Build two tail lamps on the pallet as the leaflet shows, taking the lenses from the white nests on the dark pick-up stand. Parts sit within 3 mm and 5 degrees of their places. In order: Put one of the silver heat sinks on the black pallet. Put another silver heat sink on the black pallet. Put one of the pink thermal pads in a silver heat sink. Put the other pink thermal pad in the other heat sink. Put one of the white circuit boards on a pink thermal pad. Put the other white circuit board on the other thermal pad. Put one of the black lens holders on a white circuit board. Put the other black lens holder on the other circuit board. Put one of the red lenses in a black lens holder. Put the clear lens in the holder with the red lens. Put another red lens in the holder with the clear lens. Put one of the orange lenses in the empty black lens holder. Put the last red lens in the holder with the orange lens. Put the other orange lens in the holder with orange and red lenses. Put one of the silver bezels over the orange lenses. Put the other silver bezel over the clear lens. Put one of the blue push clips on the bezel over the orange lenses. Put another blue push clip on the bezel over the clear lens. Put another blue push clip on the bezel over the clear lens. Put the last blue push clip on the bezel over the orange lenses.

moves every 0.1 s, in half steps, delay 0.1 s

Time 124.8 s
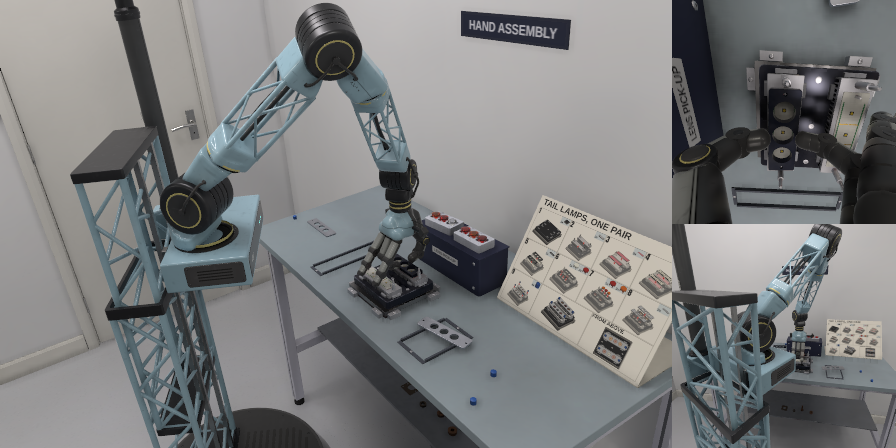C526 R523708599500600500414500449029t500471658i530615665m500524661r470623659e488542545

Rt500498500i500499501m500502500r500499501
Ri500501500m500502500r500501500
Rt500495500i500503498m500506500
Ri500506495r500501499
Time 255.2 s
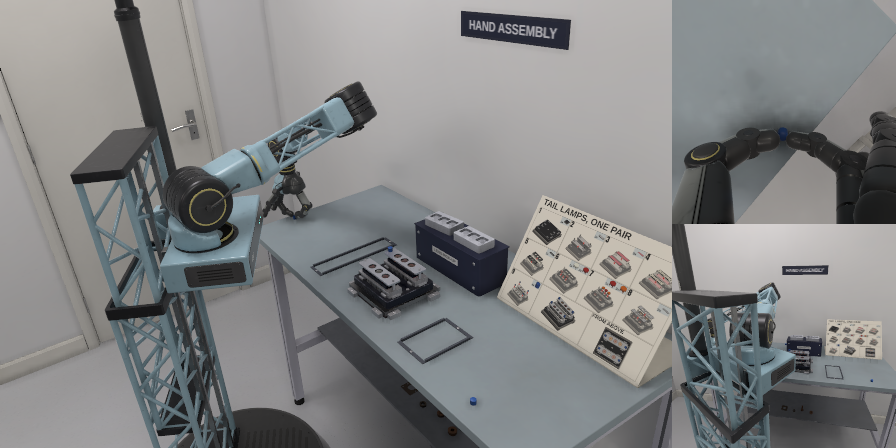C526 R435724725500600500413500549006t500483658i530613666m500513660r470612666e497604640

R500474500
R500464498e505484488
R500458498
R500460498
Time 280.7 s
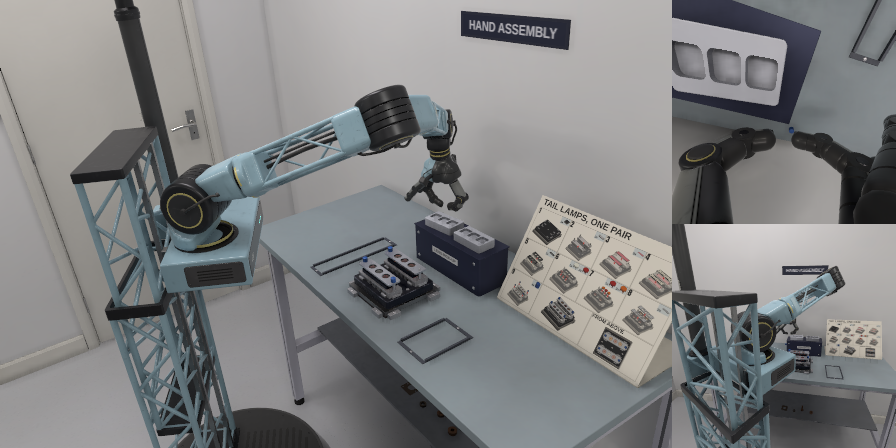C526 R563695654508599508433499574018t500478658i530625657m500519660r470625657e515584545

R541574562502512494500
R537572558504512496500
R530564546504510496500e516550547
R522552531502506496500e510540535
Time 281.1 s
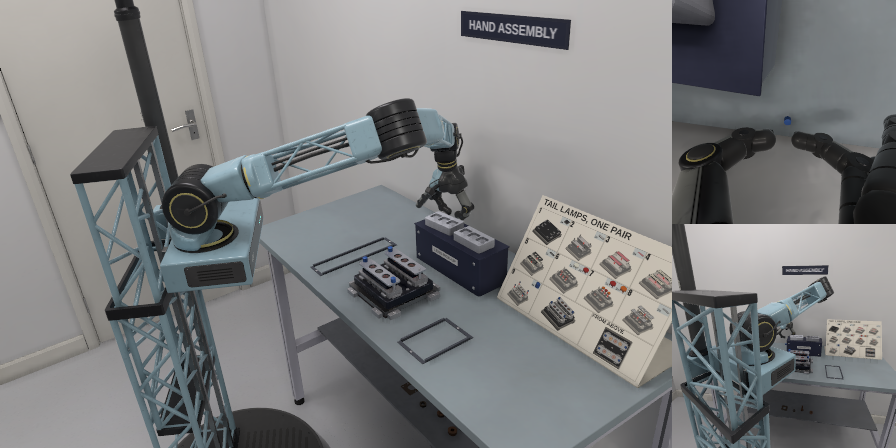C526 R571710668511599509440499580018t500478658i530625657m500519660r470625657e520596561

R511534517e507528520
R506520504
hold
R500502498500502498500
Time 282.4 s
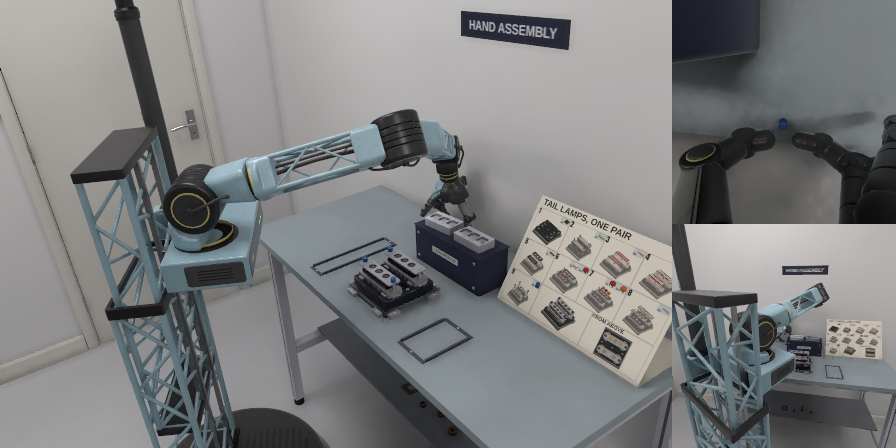C526 R573720672513599509442500582018t500478658i530625657m500519660r470625657e522605569

R500518500
R500510500
hold
hold
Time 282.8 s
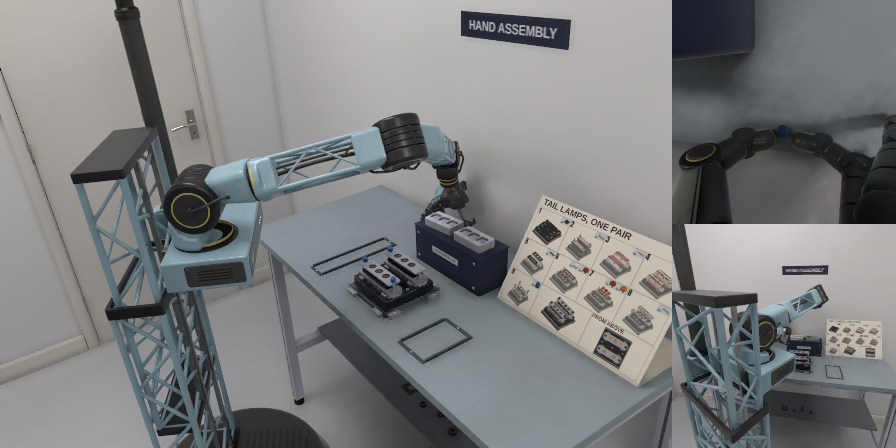C526 R573724672513599509442500582018t500478658i530625657m500519660r470625657e523607569

hold
Rt500504500m500496500
Rt500505500m500495500
Rt500505500m500495500
Rt500504500m500495500
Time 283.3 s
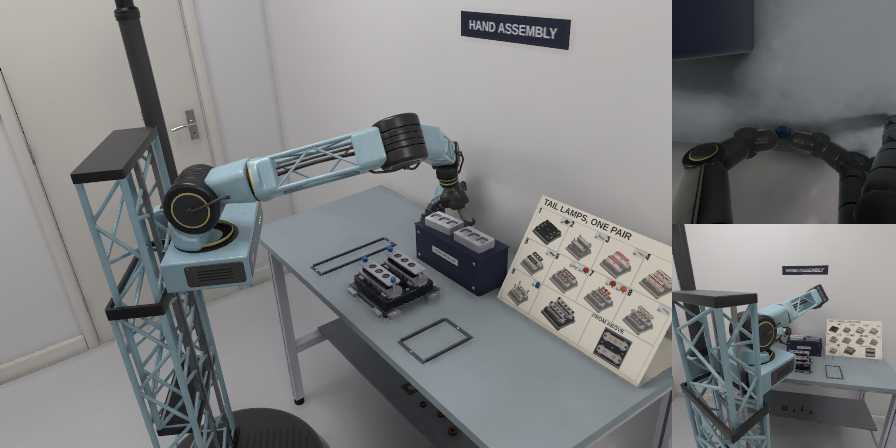C526 R573725672513599509442500582011t500481658i530625657m500516660r470625657e523607569

Rt500504500m500495500
Rt500504500m500495500
Rt500500499m500498499
Rt500501498i500495504m500497497r500495504
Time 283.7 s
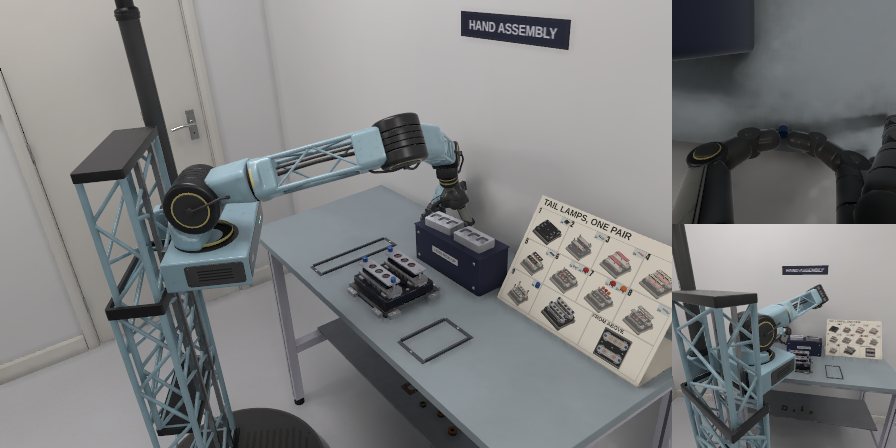C526 R573724672513599509442500582006t500484659i530625657m500513661r470625657e523607569

R500502500i500493506r500493506
R500504500t500503498i500493506m500495498r500493506
R500504500i500494505m500496499r500493505
Rt500503499i500493505r500493505
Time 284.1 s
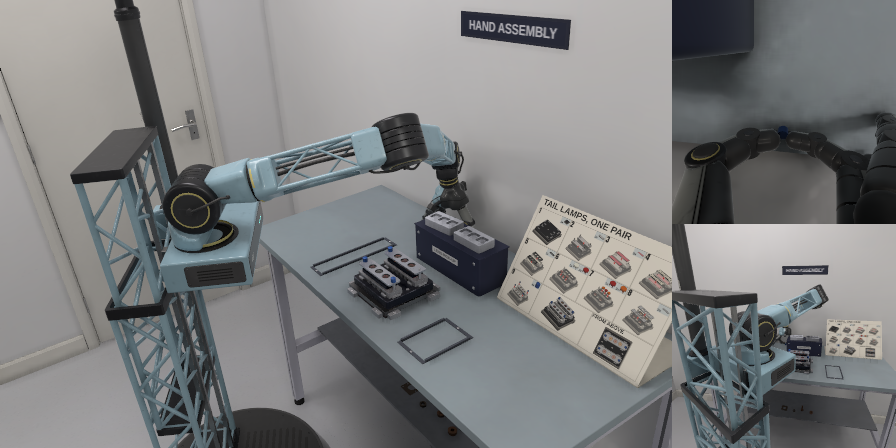C526 R573725672513599509442500582006t500483658i530619662m500513660r470619662e523607570

R500502498
R500496498e500504492
R500486498i500496503r500498502
R500476500
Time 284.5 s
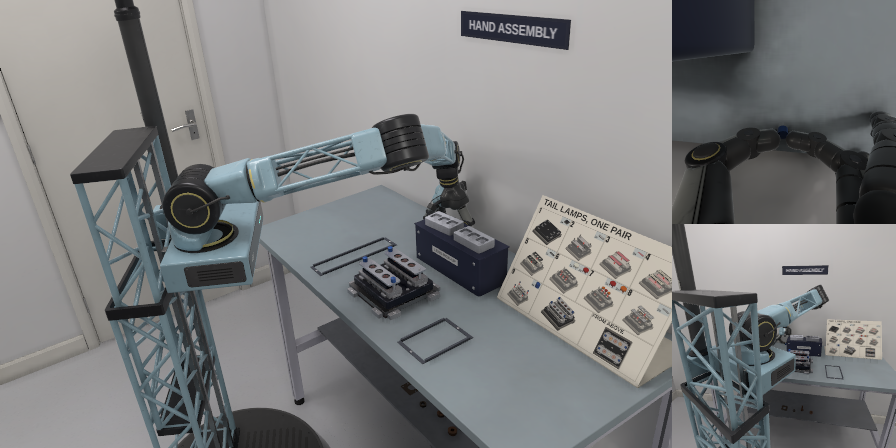C526 R573724672513599509442500582006t500483658i530614665m500513661r470612667e523607569

R498466500
R500458500
R500458498m500495498r500501499
R500470500
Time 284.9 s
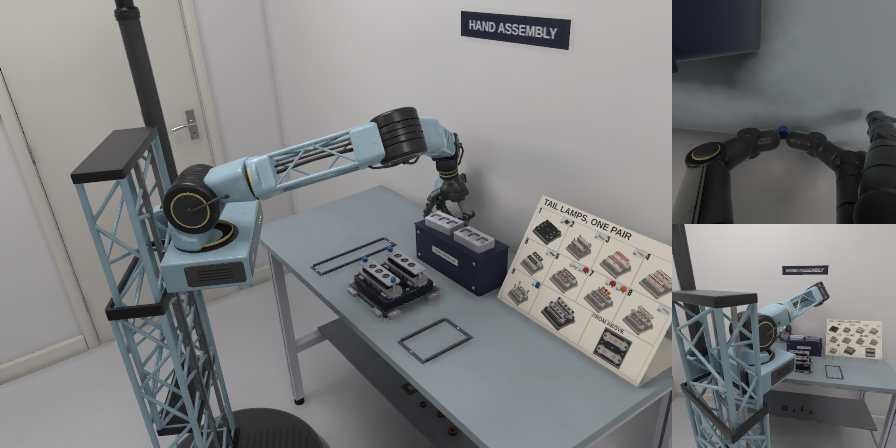C526 R573718672513599509442500582006t500483658i530611668m500513661r470611668e522603568

R500482500
Rr500499501e500504494
hold
hold
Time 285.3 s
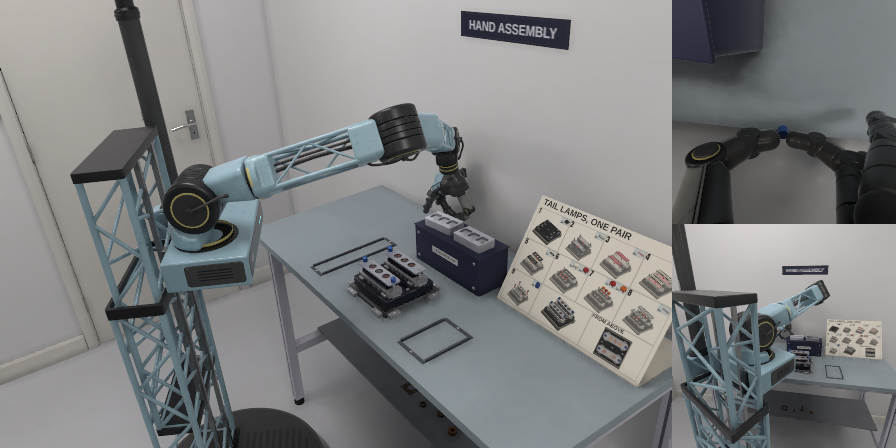C526 R573713672513599509442500582006t500483658i530611668m500512661r470612667e522600567

Rm500495497r500501499
R496496498t500504498i500497502m500493496r500500499
R494488492500502500500i500494504r500497502
R489474479500504500500i500492505m500492496r500492505
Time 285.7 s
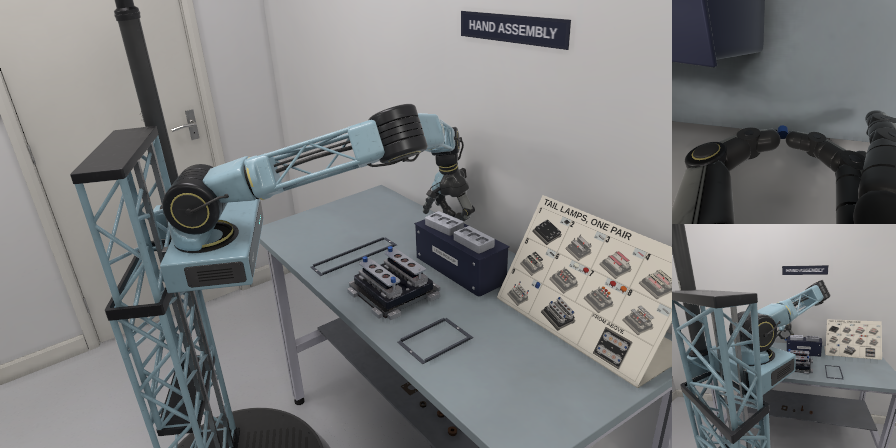C526 R573713672513599509442500582006t500483658i530610668m500512661r470611668e522601567

R484460467500508500500i500493504r500492505
R478444453500512500500i500495503r500493504
R473432443500516502500i500495502r500494503e477438441
R467426436500516502500e471436434
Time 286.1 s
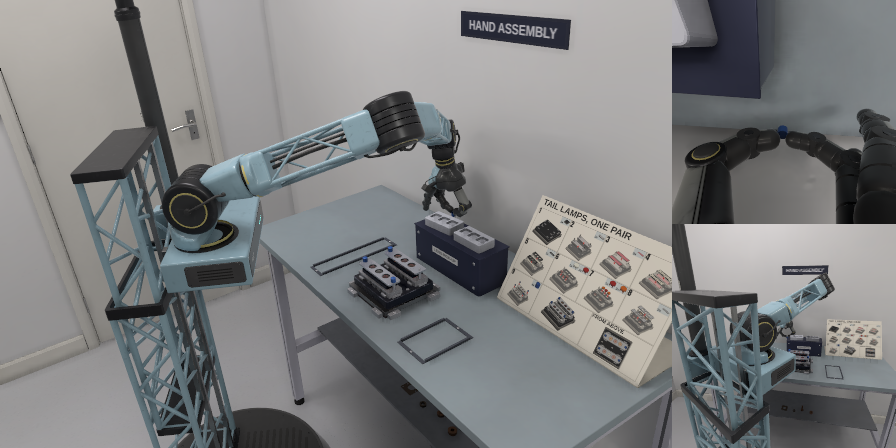C526 R569703664514599508448500586006t500483659i530602673m500512661r470602673e519592560

R466428430500518502500t500505497i500496502m500493496r500495502e465432436
R464434428500520502500i500496502r500496502e461432436
R462442424500520502500r500496502e459436436
R460458418500520502500e457442436
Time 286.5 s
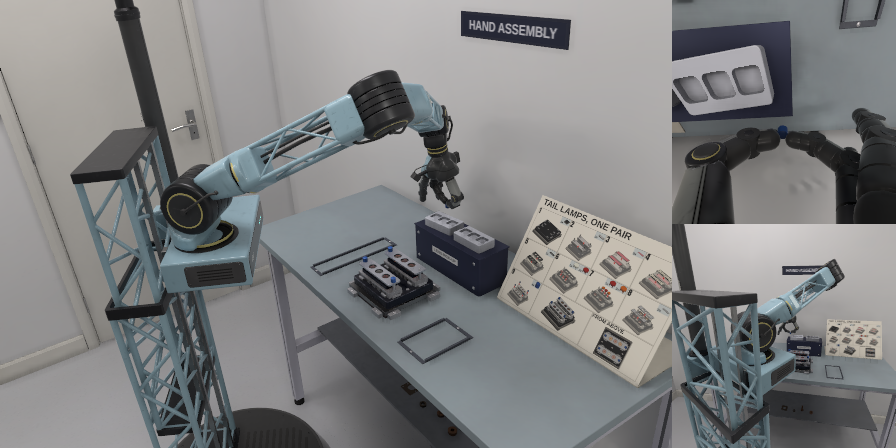C526 R562688649515599507461500592006t500483659i530596676m500512661r470597675e512577546

R459470412498522502500e455448438
R457482410498524502500e453452437
R455494408500524502500e451456439
R453500405500524502500e449458441
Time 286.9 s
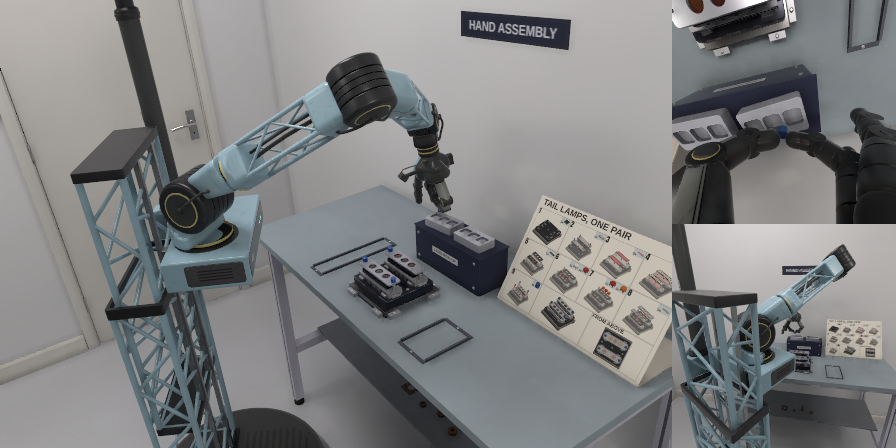C526 R553682630516599504477500597006t500483659i530595676m500512661r470595676e502565532

R453502405500524502500e447460443
R455502406500524502500e447464447
R455506406500524502500e447466449
R455516408498524502500e450472455
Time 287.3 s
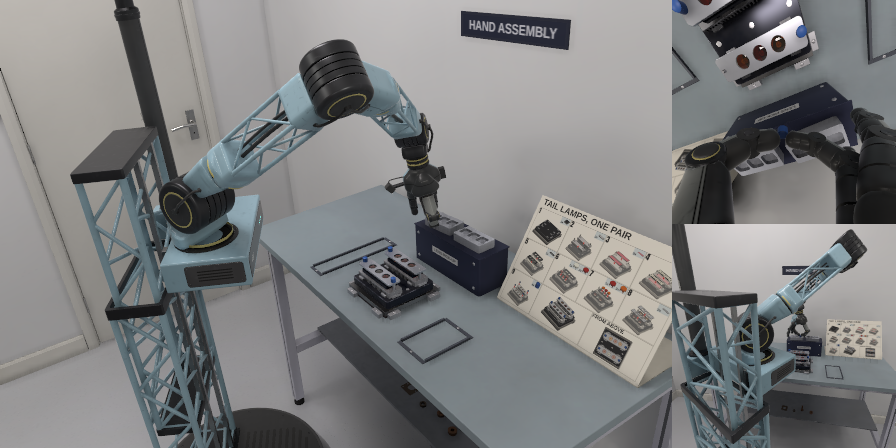C526 R544683609516599502495499600006t500483659i530595676m500512661r470595676e491556520

R457526412498524502500e458480462
R462538422500520502500e470490466
R469548434500518502500e483502473
R477552451500514502500e499512484
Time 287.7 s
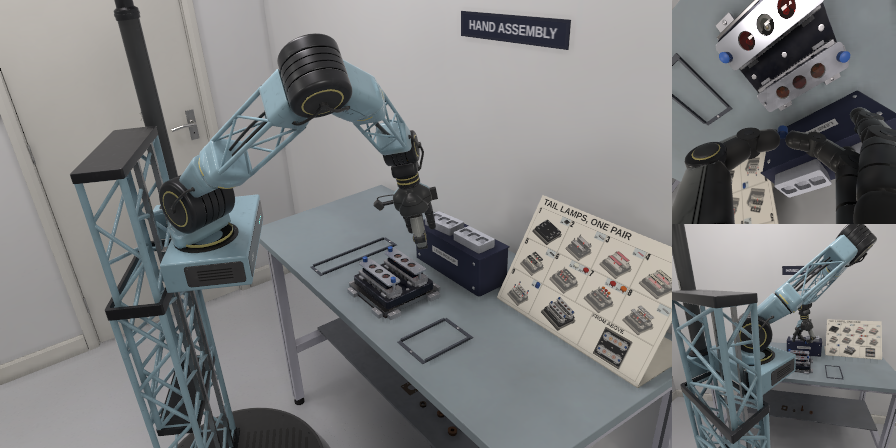C526 R535689591516599499511499599006t500483659i530595676m500512661r470595676e481551510

R484548469498508500500e507514488
R491536482498504500500e510514497
R496522492
R500510500
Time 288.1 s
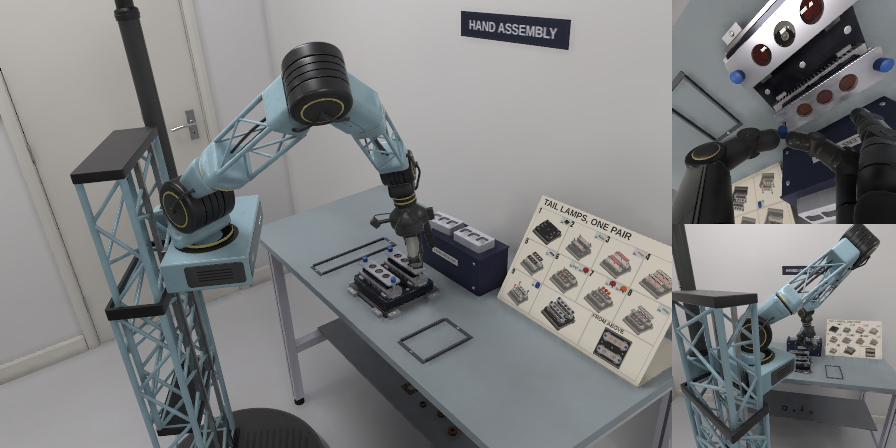C526 R532698585515599497517500599006t500483659i530595676m500512661r470595676e482554508

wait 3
R500500500
hold
hold
R502502502
R502502504
R502504502
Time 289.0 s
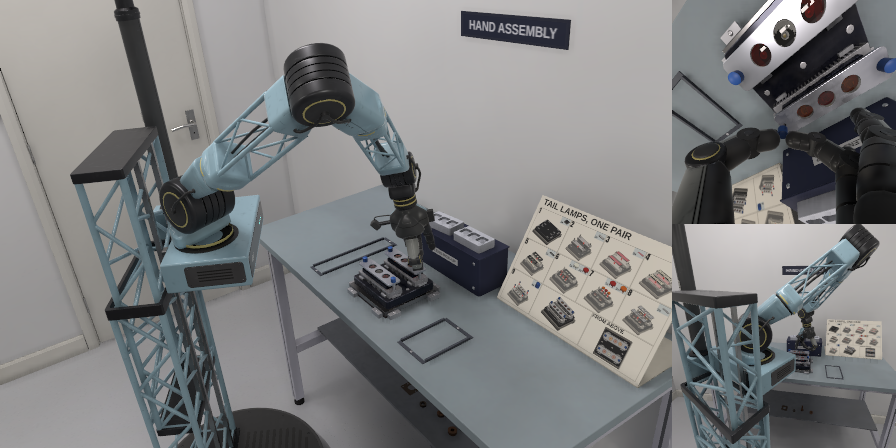C526 R532700585515599497517500599006t500483659i530595676m500512661r470595676e483555508

R500506500
R500508500
R500506500
R500506500
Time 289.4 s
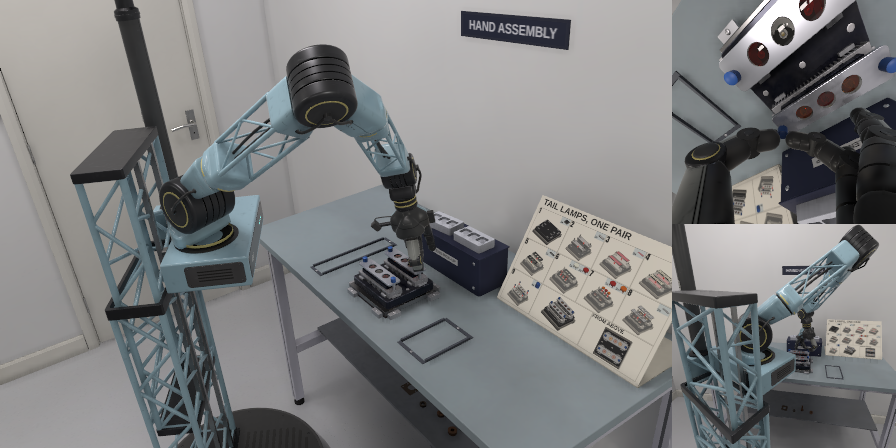C526 R533701585515599497517500599006t500483659i530595676m500512661r470595676e484555509

R498506500
hold
R500500500
hold
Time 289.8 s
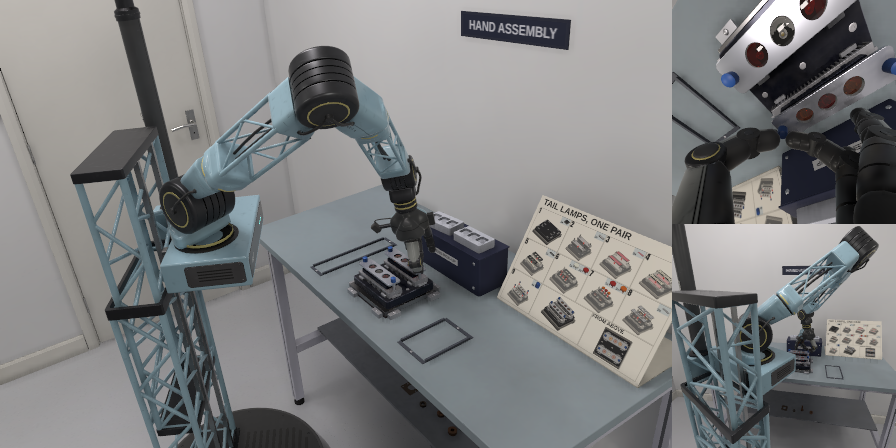C526 R533702585515599497517500599006t500483659i530595676m500512661r470595676e485556509

hold
R500504500
R500508500
R500512500
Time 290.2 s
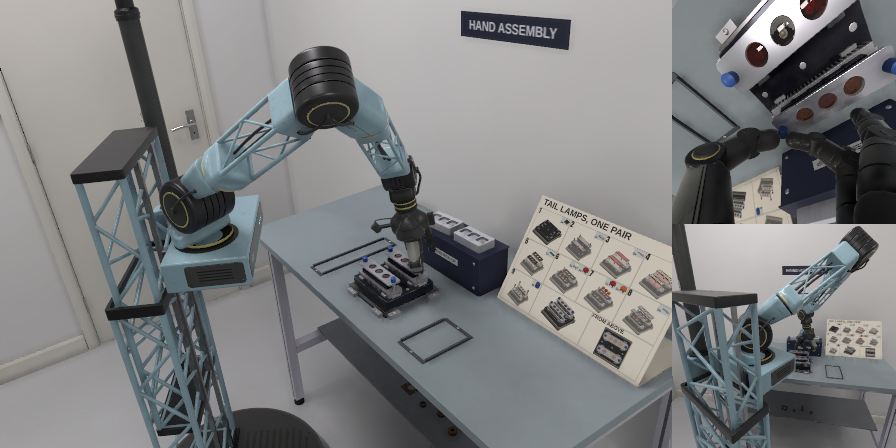C526 R533702585515599497517500599006t500483659i530595676m500512660r470595676e485556509

R500516500
R500518500
R500518500t500504499i500501499m500493498r500501499
Ri500504498r500504498
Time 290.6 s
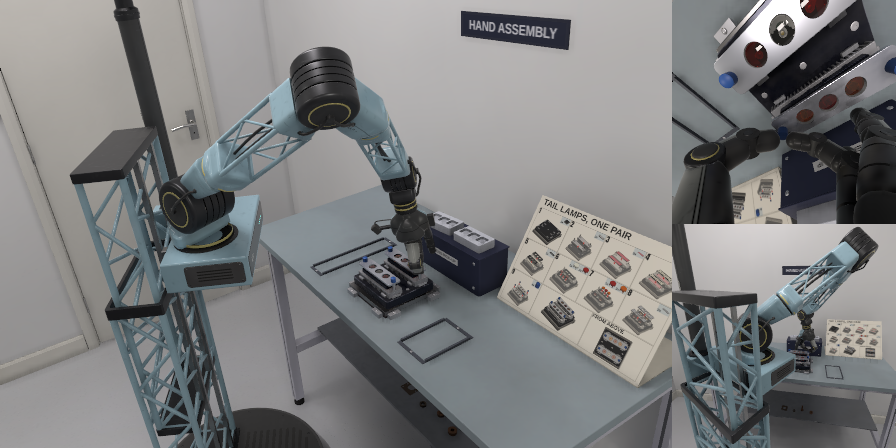C526 R533703585515599497517500599006t500483657i530595676m500513659r470595676e485557509

Ri500506497r500506497
R500508500
R498500500i500504498r500504498
R500494500e496500494
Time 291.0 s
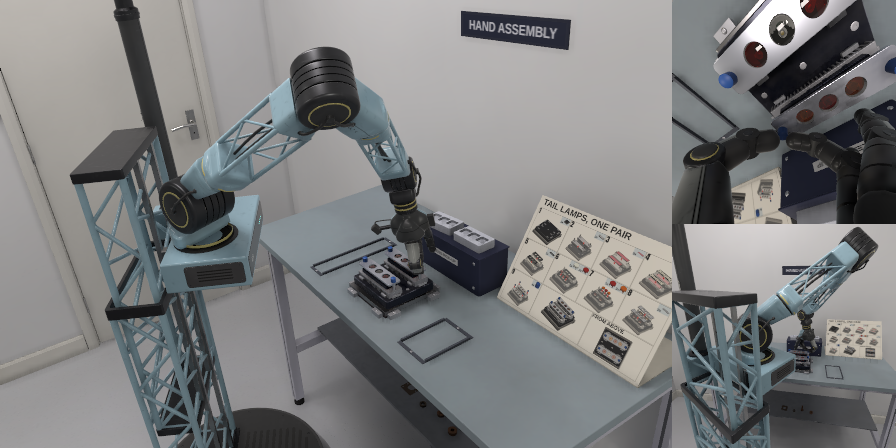C526 R533703585515599497517500599006t500483657i530600674m500513659r470600674e485556509

R500492500
Rt500505497i500498501m500493496r500498501
R500496500i500496502r500496502
Ri500495503r500495502
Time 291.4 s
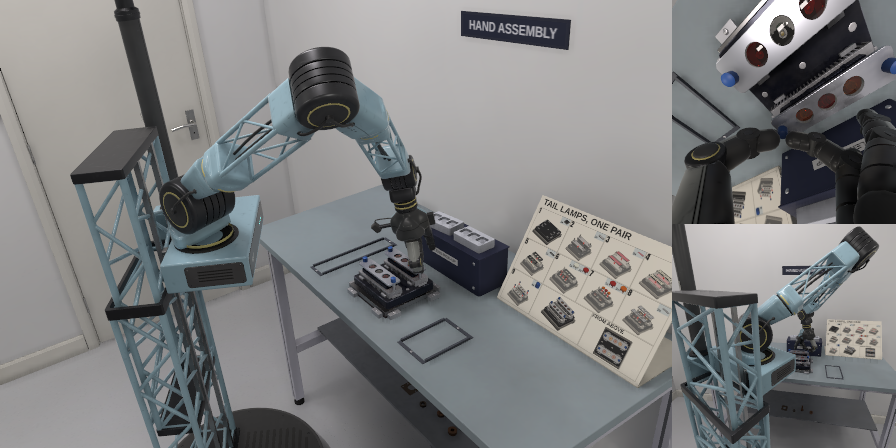C526 R533702585515599497517500599006t500483659i530602673m500512661r470602673e485556509

hold
Ri500496501r500497501
hold
hold
R500502500t500503499i500501500m500496498
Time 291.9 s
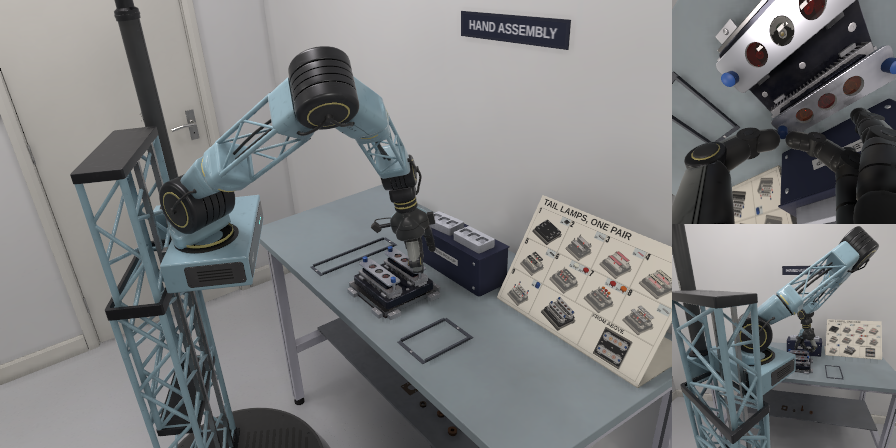C526 R533702585515599497517500599006t500483659i530595676m500512661r470596675e485556509

R500504500t500499500m500499500r500501500
Ri500501500m500501500
Rt500499500
Rt500499500i500502499m500503500r500501499
Rt500496500i500514492m500506500r500514492
Rt500495499i500517490m500507499r500519489
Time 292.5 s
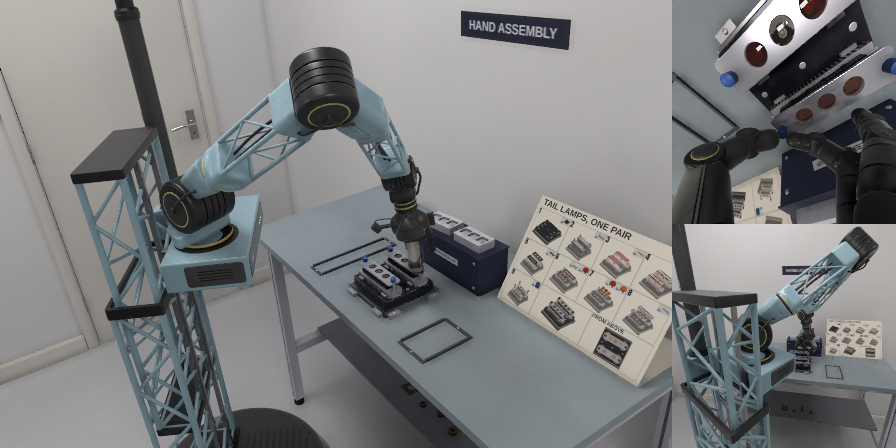C526 R533702585515599497517500599008t500482659i530596676m500513661r470597675e485556509

Rt500497499i500516490r500519488
Ri500513491r500514490
Ri500510492m500501500r500510492
Rt500499500i500508494m500501500
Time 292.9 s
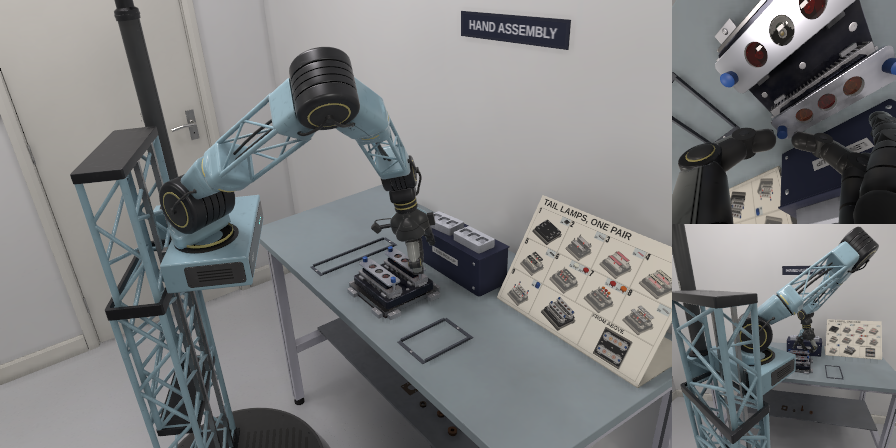C526 R533702585515599497517500599018t500478658i530615664m500520660r470618662e485556509

R500492500t500496500i500506495m500504500
R498482498t500492500m500508500
R496462498t500489501m500510500r500501499
R492446496t500488502m500511500e464466492
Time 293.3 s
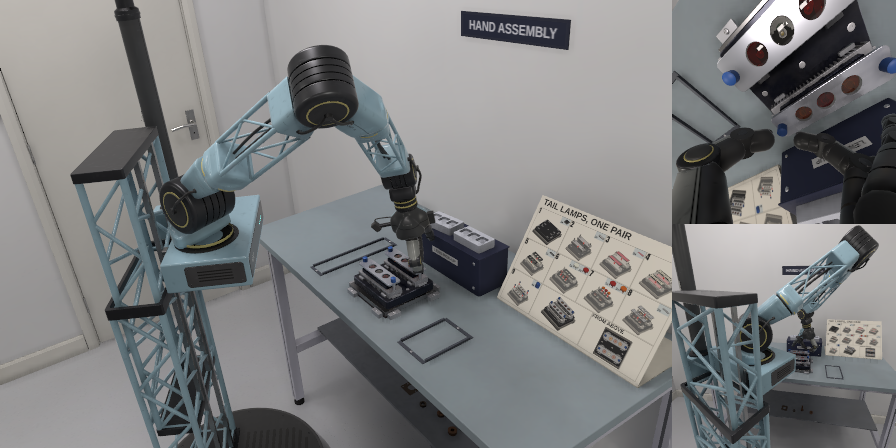C526 R533700585515599497517500599025t500475658i530624658m500523660r470624658e484555509

R482432491e449456487
R473426483t500495500m500504500e433448484
R461422478e421444484
R453422476e411444481
